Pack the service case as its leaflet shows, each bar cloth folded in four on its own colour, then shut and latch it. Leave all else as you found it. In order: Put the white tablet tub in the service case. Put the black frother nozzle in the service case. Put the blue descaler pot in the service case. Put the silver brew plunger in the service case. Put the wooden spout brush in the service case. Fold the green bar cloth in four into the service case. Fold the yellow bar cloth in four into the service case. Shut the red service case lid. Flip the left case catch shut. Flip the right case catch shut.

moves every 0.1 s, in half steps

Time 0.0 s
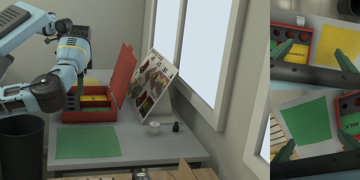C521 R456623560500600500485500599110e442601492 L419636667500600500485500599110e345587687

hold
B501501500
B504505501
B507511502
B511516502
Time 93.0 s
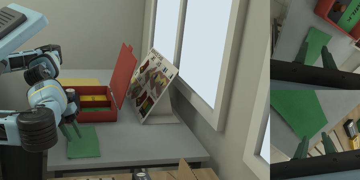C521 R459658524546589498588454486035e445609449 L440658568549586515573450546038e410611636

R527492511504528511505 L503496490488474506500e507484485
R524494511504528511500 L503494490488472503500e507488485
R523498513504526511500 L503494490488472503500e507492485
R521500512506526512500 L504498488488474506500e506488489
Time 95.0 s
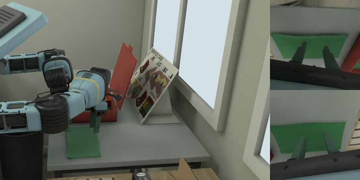C521 R472661548493599492537495407044e447614482 L446661548519598508496493600043e418613619

R502518520504526511500 L511516486489474504500
R500520513505522509500 L512522492490480503500
R498524506502516507500 L510528497493486502500
R496532499502508504500 L507534501496492502500
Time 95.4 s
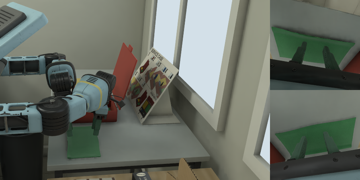C521 R472665551485599496521500402044e446617484 L448665546516599504481499598043e419617618

R491538498 L506536502
R492532497 L506532502
R493522499 L504522501
R497512500 L503512502
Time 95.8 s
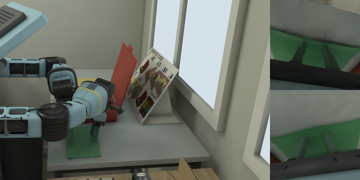C521 R470672551484599497520500402044e447621483 L450672547515599503479500598043e418622618

hold
R500500500
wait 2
R500502500 L500502500
R500506500 L500506500
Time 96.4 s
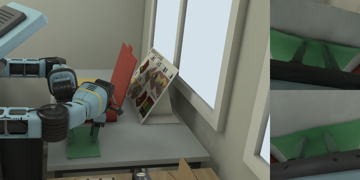C521 R470673551484599497520500402044e447622483 L450673547516599503480500598043e418622618

R500508500 L500508500
R500508500 L500508500
R500508500 L500508500
R500508500 L500508500
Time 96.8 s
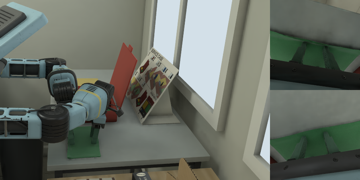C521 R470674551484599497520500402044e447622483 L450674547516599503479500598043e418623619

R498510499 L498508499
hold
L500508500
hold
R500508500
R500508500499500502494 L500508500500500500495
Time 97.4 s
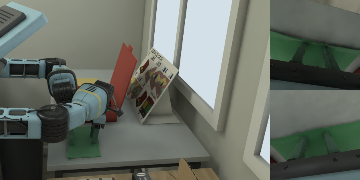C521 R470674551485599497520500402044e447622483 L450674547516599503479500598042e418623619

hold
hold
hold
R500508500500500500496 L500506500502500501496
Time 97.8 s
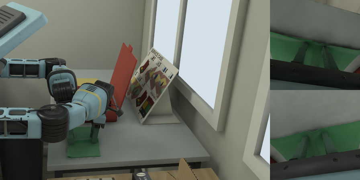C521 R470674551485599497520500402034e446622483 L450674547516599503479500598035e418623619

hold
R500508500500500500496 L500508500500500500495
hold
R500508500499500502495 L499508502499500502496
